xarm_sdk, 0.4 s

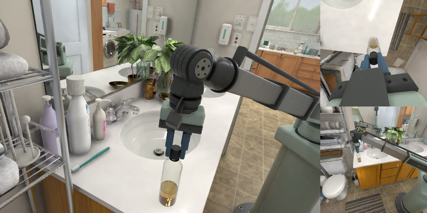R 931 180 180, 0 0 -100, -90 45 0, 25. Camera 1122 523 480, -33 -84 -43, -94 32 11
arm.set_servo_cartesian([931.2, 180.4, 179.5, -179.9, 0.0, -116.5])
arm.set_gripper_position(222)

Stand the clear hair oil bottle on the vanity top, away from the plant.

arm.set_servo_cartesian([931.1, 180.4, 177.2, -179.8, 0.1, -116.5])
arm.set_gripper_position(0)
